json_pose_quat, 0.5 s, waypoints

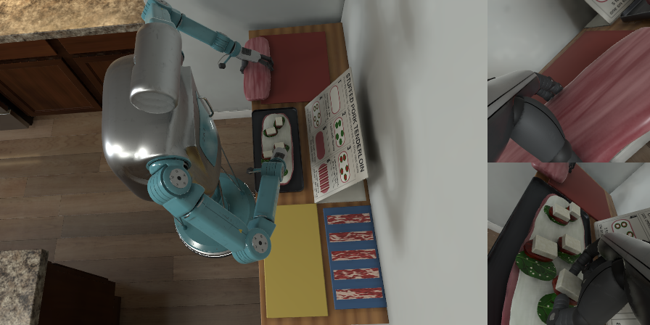R 352 -46 902, 0 0 -100, 43 90 0, 17, tips 18 24 107, 17 67 109, 6 44 63. L 328 430 865, 23 -8 -97, -95 17 -24, 96, tips 17 21 118, 22 -111 121, 2 -106 122. Base. Camera 288 -636 2367, -4 39 -92, 99 -11 -9
{"right": {"position": [0.352, -0.046, 0.902], "rotation": [0.003, 0.220, 0.976, -0.001], "gripper": 0.017, "thumb": [0.018, 0.024, 0.107], "index": [0.017, 0.067, 0.109], "middle": [0.006, 0.044, 0.063]}, "left": {"position": [0.328, 0.430, 0.865], "rotation": [0.064, -0.634, 0.763, -0.105], "gripper": 0.096, "thumb": [0.017, 0.021, 0.118], "index": [0.022, -0.111, 0.121], "middle": [0.002, -0.106, 0.122]}, "base": [0.000, 0.000, 0.000]}

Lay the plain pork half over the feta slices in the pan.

{"right": {"position": [0.358, -0.066, 0.896], "rotation": [0.000, 0.145, 0.989, -0.002], "gripper": 0.001, "thumb": [0.017, 0.028, 0.105], "index": [0.019, 0.059, 0.106]}, "left": {"position": [0.328, 0.430, 0.866], "rotation": [0.065, -0.635, 0.763, -0.104], "thumb": [0.014, 0.016, 0.119], "index": [0.022, -0.108, 0.122], "middle": [0.003, -0.094, 0.122]}}
